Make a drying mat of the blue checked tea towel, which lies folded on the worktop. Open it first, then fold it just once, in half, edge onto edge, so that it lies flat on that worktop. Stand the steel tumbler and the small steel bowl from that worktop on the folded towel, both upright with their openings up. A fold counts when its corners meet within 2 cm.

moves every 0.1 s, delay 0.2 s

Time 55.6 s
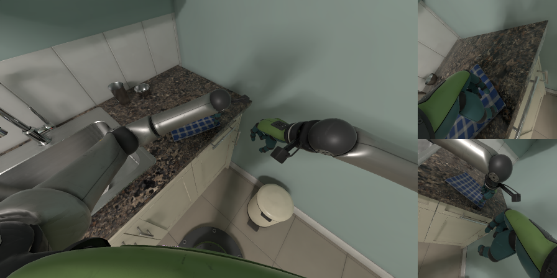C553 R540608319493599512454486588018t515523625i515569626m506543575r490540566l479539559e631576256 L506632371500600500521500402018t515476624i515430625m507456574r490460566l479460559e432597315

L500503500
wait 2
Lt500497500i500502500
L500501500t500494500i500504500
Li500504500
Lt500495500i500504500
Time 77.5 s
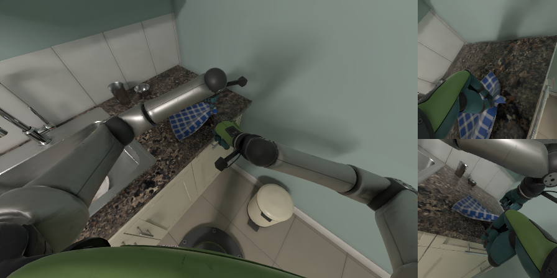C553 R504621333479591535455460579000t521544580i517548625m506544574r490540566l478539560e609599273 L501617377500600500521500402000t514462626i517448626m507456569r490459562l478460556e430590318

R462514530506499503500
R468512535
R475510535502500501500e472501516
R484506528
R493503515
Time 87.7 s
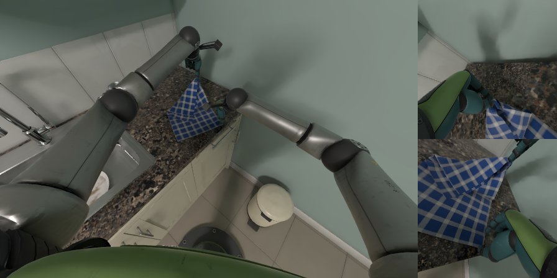C553 R512633372500600500474500596018t515523625i515570625m506544575r490540566l479539559e586589295 L485604418500600500503500400000t513461626i517449626m507455563r490457556l478458551e437572324

R500501500
hold
hold
R500501500
R500502500
R500503500t500501500
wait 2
R500502500t500506500i500497501
R500501500
Ri500496500
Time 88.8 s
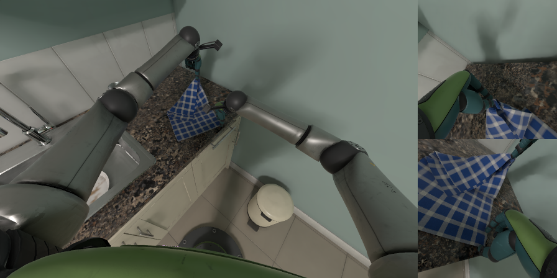C553 R512635372500600500474500596018t515523625i515570625m506544575r490540566l479539559e585590295 L485604418500600500503500400000t513461626i517449626m507455563r490457556l478458551e437572325

R500501500t500506500i500493500
Rt500505500i500493500
Rt500505500i500494500
Rt500505499i501492499
Rt500505499i501492499
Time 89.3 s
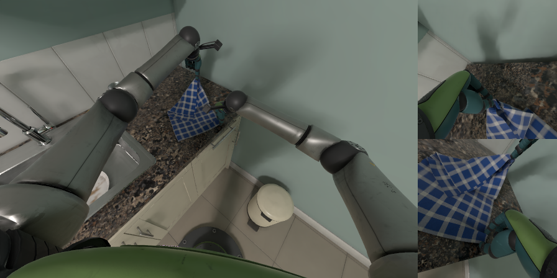C553 R512635372500600500474500597007t515532625i515564626m506544575r490540566l479539559e585590295 L485604418500600500503500400000t513461626i517449626m507455563r490457556l478458551e437572324

Rt500505500i501493500
Ri500495500
Rt500503500i501494499
Rt499505500i501492499
Rt500506500
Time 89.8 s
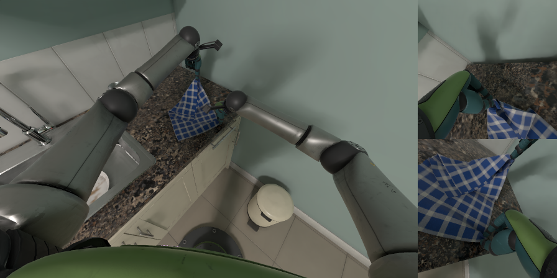C553 R512635372500600500474500597000t515537625i516556626m506544575r490540566l479539559e585590295 L485604418500600500503500400000t513461626i517449626m507455563r490457556l478458551e437572324

hold
Rt500506498
Rt501510496i502489496m500500498r500500499l500500499
R500499500t501515494i502484494m500500497r500500497l500500497 L498499500
R496485499t502521492i504479492l501500497 L487492501500501500500
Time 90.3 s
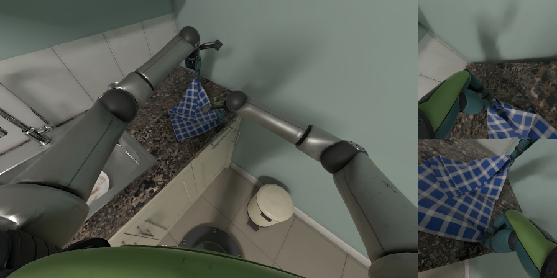C553 R512635372500600500474500597000t515539626i516555626m506544575r490540566l479539559e585590295 L485604418500600500503500400000t513461626i517449626m507455563r490457556l478458551e437572325

R492469498t502523491i504478491m500500497r500500497 L474485502500502500500
R489459497m500500497r500500497l501501498e497479509 L466480502500503500500
R489457496m501500497l500500498e496477510 L464479502500504500500
R489456495500499500500m501500497r500500497l500500498e495478509 L464479501500505500500
R487457494500498500500m500500497r500500497l500500498e493479509 L463479499501506500500
